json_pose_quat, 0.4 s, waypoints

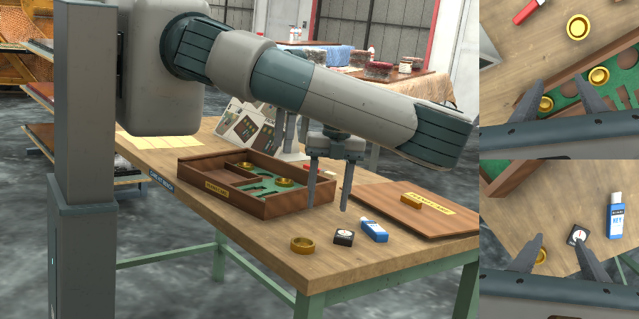R 403 -229 88, 0 0 -100, 88 -47 0, 65. L 521 190 109, -1 0 -100, -11 -99 0, 62. Base. Camera -323 -1192 526, 43 86 -28, 90 -43 9
{"right": {"position": [0.403, -0.229, 0.088], "rotation": [0.000, -0.858, -0.514, -0.002], "gripper": 0.065}, "left": {"position": [0.521, 0.190, 0.109], "rotation": [0.000, -0.998, 0.055, 0.004], "gripper": 0.062}, "base": [0.000, 0.000, 0.000]}

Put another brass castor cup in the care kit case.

{"right": {"position": [0.404, -0.229, 0.088], "rotation": [0.001, -0.858, -0.514, -0.002]}, "left": {"position": [0.604, 0.125, 0.101], "rotation": [0.002, -0.991, -0.132, -0.001]}}
